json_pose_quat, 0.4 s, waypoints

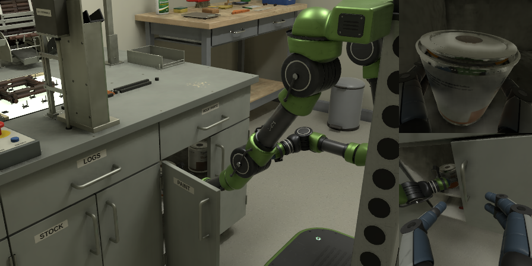R 471 -107 532, 88 32 -34, 34 -94 0, 71, tips 0 -45 145, 12 44 147, -12 44 147. L 757 100 423, 98 9 -17, 9 -100 0, 110, tips 0 64 146, 12 -62 147, -12 -63 147. Camera -420 1313 1310, 58 -72 -38, -78 -63 0
{"right": {"position": [0.471, -0.107, 0.532], "rotation": [0.101, -0.807, -0.141, -0.564], "gripper": 0.071, "thumb": [0.000, -0.045, 0.145], "index": [0.012, 0.044, 0.147], "middle": [-0.012, 0.044, 0.147]}, "left": {"position": [0.757, 0.100, 0.423], "rotation": [0.030, -0.764, -0.032, -0.644], "gripper": 0.110, "thumb": [0.000, 0.064, 0.146], "index": [0.012, -0.062, 0.147], "middle": [-0.012, -0.063, 0.147]}}

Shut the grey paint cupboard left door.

{"right": {"index": [0.012, 0.043, 0.147]}, "left": {"position": [0.682, 0.096, 0.433], "gripper": 0.126, "thumb": [0.000, 0.074, 0.145], "index": [0.012, -0.073, 0.147], "middle": [-0.012, -0.073, 0.147]}}
